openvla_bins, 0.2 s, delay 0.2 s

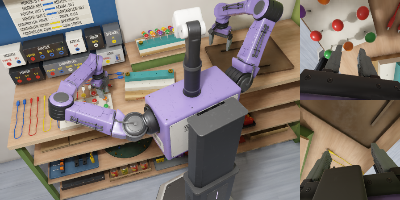R 389 -307 1594, 8 68 73, 80 39 -46, 94. L -243 -37 1504, 9 67 73, 37 -71 60, 38. Base. Camera 1159, -9 -68 -73

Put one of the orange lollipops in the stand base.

128 128 128 128 128 128 255 128 128 128 128 128 128 102 128 128 128
